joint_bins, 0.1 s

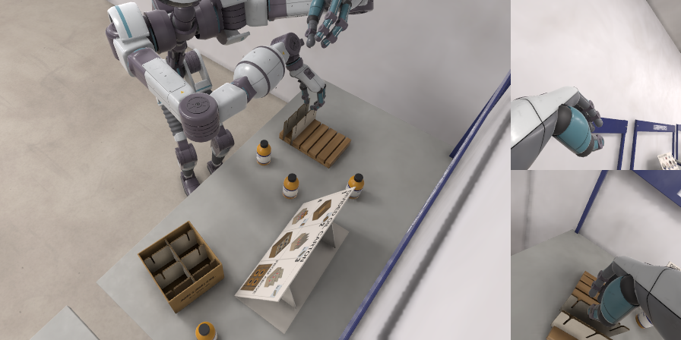R joints 122 -7 -90 112 51 -93 94, 477 357 161, 4 3 -100, 91 41 5, 14, tips 22 41 153, 34 76 154, 9 75 154. L joints 133 65 -61 122 54 -49 95, 698 163 659, 58 -70 -41, -75 -27 -60, 16, tips 21 -40 154, 34 -76 155, 9 -76 155. Torso joints 374. Base. Camera 1317 -330 1213, -51 27 -82, 46 89 1

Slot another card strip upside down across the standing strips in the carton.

127 128 127 127 127 129 128 30 128 128 128 128 128 128 128 128 128 128 128 128 128 128 128 128 34 128 128 128 128 128 128 128 128 128 128 128 128 128
